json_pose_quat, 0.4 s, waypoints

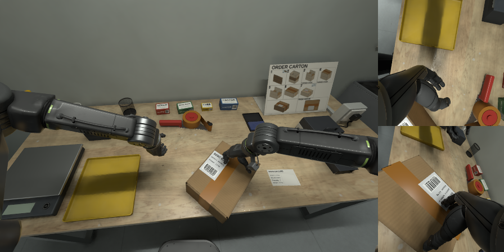R 399 -187 1015, -20 -26 -95, 58 75 -32, 81, tips 13 -11 103, 17 88 105, 3 90 105, -10 90 102, -24 88 86. L 486 109 1068, 75 -37 -54, 40 -40 83, 25, tips 12 -20 104, 17 -58 105, 4 -59 105, -11 -59 102, -23 -61 92. Base. Head 0 49. Camera 132 -1 1557, 66 0 -75, 0 -100 0
{"right": {"position": [0.399, -0.187, 1.015], "rotation": [0.051, -0.320, -0.933, 0.156], "gripper": 0.081, "thumb": [0.013, -0.011, 0.103], "index": [0.017, 0.088, 0.105], "middle": [0.003, 0.090, 0.105], "ring": [-0.010, 0.090, 0.102], "little": [-0.024, 0.088, 0.086]}, "left": {"position": [0.486, 0.109, 1.068], "rotation": [0.381, 0.785, 0.394, 0.289], "gripper": 0.025, "thumb": [0.012, -0.020, 0.104], "index": [0.017, -0.058, 0.105], "middle": [0.004, -0.059, 0.105], "ring": [-0.011, -0.059, 0.102], "little": [-0.023, -0.061, 0.092]}, "base": [0.000, 0.000, 0.000], "head": [0.000, 0.849]}

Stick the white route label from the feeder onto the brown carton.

{"right": {"position": [0.373, -0.162, 1.017], "rotation": [0.052, -0.320, -0.933, 0.158], "thumb": [0.013, -0.010, 0.103], "index": [0.017, 0.090, 0.104], "middle": [0.003, 0.089, 0.105], "little": [-0.023, 0.088, 0.085]}, "left": {"gripper": 0.026}, "head": [-0.002, 0.849]}
